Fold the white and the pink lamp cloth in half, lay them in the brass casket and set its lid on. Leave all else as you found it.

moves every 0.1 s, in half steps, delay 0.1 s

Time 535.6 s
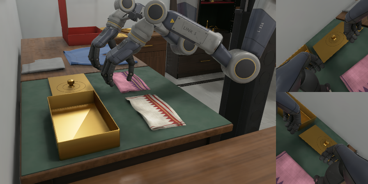C524 R472572474511599495417507445044t515518624i521577626m504577626r487577622l473579609e549559511 L486572438504599511597494521044t515483624i521424625m504424625r487423621l472421609e577556430

R534492445495498503500 L531498450502502504500m500498500
R536494444496498502500t500497500i500502500m500502500r500502500l500502500 L534500447502502504500t500503500i500498500m500497500r500498500l500498500
R537500440496500502500 L535498443502500504500t500502500m500498500
R537504434495500503500i500502500m500502500r500502500l500502500 L535498443500500506500t500502500i500498500m500498500r500498500l500498500
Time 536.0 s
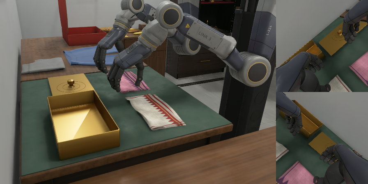C524 R479570461509599492417504445049t515515624i521579626m504579626r487579622l472581609e553559512 L493571426500599513598497520049t515485624i521422625m504421625r487421621l472419609e584558429

R540506434495498503500 L536500444500502506500
R543510434496498502500t500498500i500502500m500502500r500502500l500502500 L536502444502502504500t500502500i500498500m500499500r500498500l500498500
R541512438496498502500 L536508444502500504500m500499500
R536512442493500502500l500501500 L537512447502500504500t500502500i500498500m500499500r500498500
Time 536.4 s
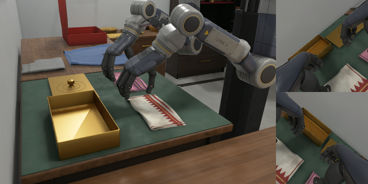C524 R488572446508599489417500444052t514513624i521581626m504581626r487581622l472583609e555559513 L500572414496599514598501519052t515487624i521420625m504420625r487419621l472416609e591560430

R532514449494500500500i500501500r500501500 L533516452502500504500i500499500m500499500
R529516454496498502500 L527518455502500504500
R525520458 L521522463
R522524464 L519526471
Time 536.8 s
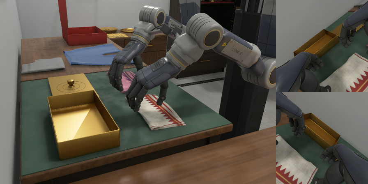C524 R494576434506599486418497443054t514512624i521582626m504581626r487582622l472584609e556559513 L507575403493599515598504519055t515488624i521418625m504419625r487417621l472416609e596560432

R519528471 L515530476
R517528480 L511528481
R511518491 L506516490
R504504498 L504506498
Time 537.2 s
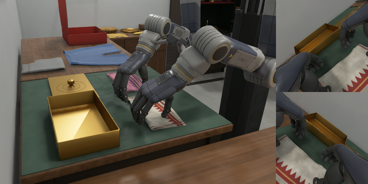C524 R498582428506599486418497443054t514512624i521582626m504581626r487582622l472584609e556559513 L509582398493599516598504519055t515488624i521418625m504419625r487417621l472416609e598561433

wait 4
L500498503
R500500503
L500498503
hold
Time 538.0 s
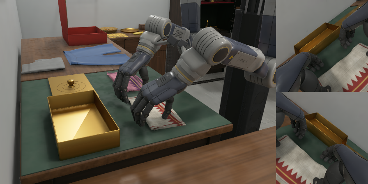C524 R498582428506599486418497443054t514512624i521582626m504581626r487582622l472584609e556559513 L509582398493599515598504519055t515488624i521418625m504419625r487417621l472416609e598561433

hold
R499502502498500499500 L500502503
R500508500 L499510504500502497500
R500514500498502499500 L499516507
R500514500 L499516507
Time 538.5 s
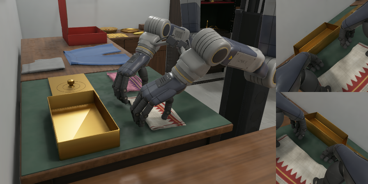C524 R498583428507599485418497443054t514512624i521582626m504581626r487582622l472584609e556559513 L509583398494599515598503519055t515488624i521418625m504419625r487417621l472416609e598561433

R500512500500500500500 L500514506
R500510500t501500500m500501500 L502510504
R500508500
L500508503
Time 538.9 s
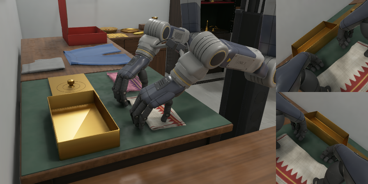C524 R498585428507599485417497444054t514512624i521582626m504581625r487582622l472584609e556559514 L509585399494599515598503519055t514488624i521418625m504418625r487417621l472416609e599561433

R499506502 L499506502t501500500
R496506499m500502500 L494506500
R491504498 L491506498t502499501m501498500
R488504498t501502501m500503501 L490504497
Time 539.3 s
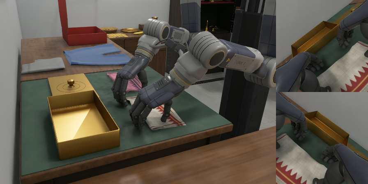C524 R497585427508599485418498443055t515511624i521582626m504580625r487582622l472584609e556559513 L509585399495599515598502518056t514489624i521418625m504420625r487417621l472416609e598561433

R487504497t501504501 L490504497t501495501m500497501
R487506497 L488504498t500493500
R491506498t500506500 L490504499t500492500
R494506500t499507500m499503500 Lt500492499
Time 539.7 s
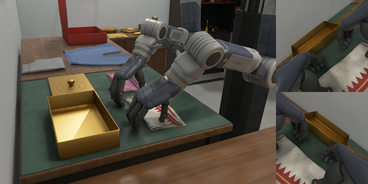C524 R495585426508599485418498443058t516508625i521582626m504581625r487582622l472584609e556559511 L507585398495599515598502518059t516493625i521418625m505419625r487417621l472416609e596560431

Rt499508499 Lm500497500
Rt499508499m499504500 Lt499494500
hold
Rt499506500m500502501 Lt498497500m499497501
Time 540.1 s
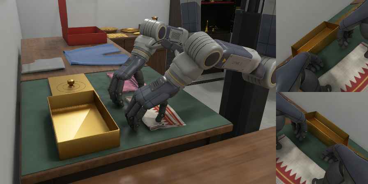C524 R495585426508599485418498443055t516511624i521582626m504582625r487582622l472584609e556558510 L506585397495599515598502518053t516487624i521418625m504418625r487417621l472416609e596560431

Lt498498500m500500501
Rt498504500
R502506504 L504504501
R508504506503500500500 L509504502t498499500
R514504509t498502500m501502501 L510506503m500501500
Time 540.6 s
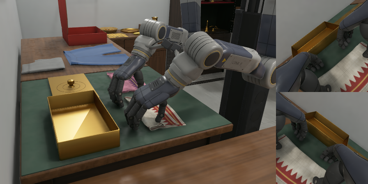C524 R495585426507599485418498444053t516514624i521582626m504582625r487582622l472584609e556559510 L506585397494599515598503518053t516486625i521418625m504417626r487417621l472416609e596560431

R515506510t498500500 L512506505500500500500t498501500
R518506510t499498500m501497500 L513504506t498502500
R518506510t499497500m500494500 L515504504t498504500m500503499
R518504510t500496500m500493499 L515504504t499506500
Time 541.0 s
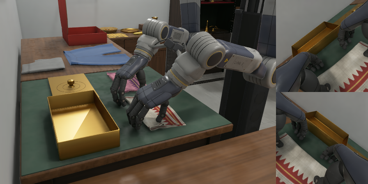C524 R497585427507599485417497444053t514517624i521582626m505588626r487582622l472584609e556559513 L507585398494599515598503519050t515483624i521418625m504417626r487417621l472416609e597561433

R519504508t500495500m499494499 L513504506t499507500
R518506507t501495500m500494499 L512504505t499507500m500499500
R516504509t501495500m500497500 L512504505t500507500
R512504507t501494500m500498500 L510504503t500507500
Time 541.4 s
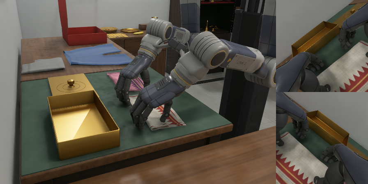C524 R500585429507599486417498444050t514516624i521582626m504581625r487582622l472584609e556560516 L509585399494599515598503518052t514485624i521418625m504419625r487417621l472416609e599561434

Rt501494501 Lt500507500
Rm500499500
hold
Rm500501500 Lt500504500
Rm500502500
